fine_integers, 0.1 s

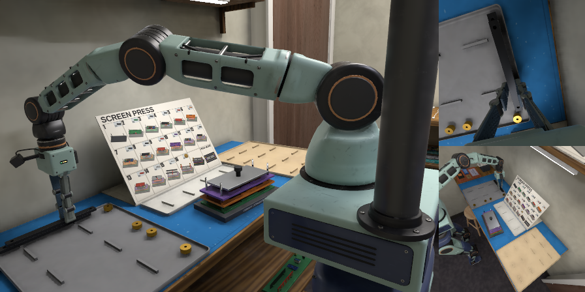R 676 218 43, 0 0 -100, 100 -3 0, 19. Base. Camera -140 562 430, 60 -75 -28, -79 -62 -5
67555,21816,4322,-22589,-21822,34,1931,0,0,0

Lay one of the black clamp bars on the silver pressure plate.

67555,21816,4922,-22589,-21827,24,27,0,-8,0
